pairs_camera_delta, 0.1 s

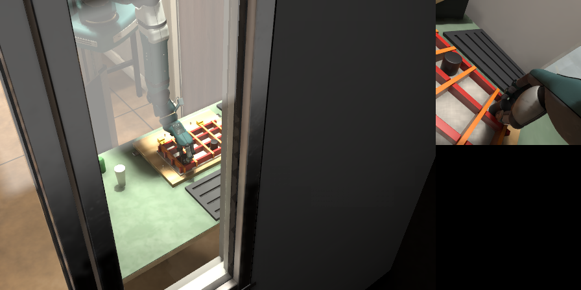R -117 39 1789, 0 76 65, 64 50 -59, 20, tips 16 28 124, 24 64 126, 6 63 125. Base. Camera 1257, 1 -75 -66

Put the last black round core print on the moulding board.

position x=+0 y=+0 z=+0 rotation rx=+0.0 ry=+0.0 rz=+0.1 grip=-15 thumb thumb_x=+0 thumb_y=+5 thumb_z=-2 index index_x=+0 index_y=-3 index_z=-1 middle middle_x=+0 middle_y=-2 middle_z=-1 | base forward=+0 left=+0 turn_left=+0.0
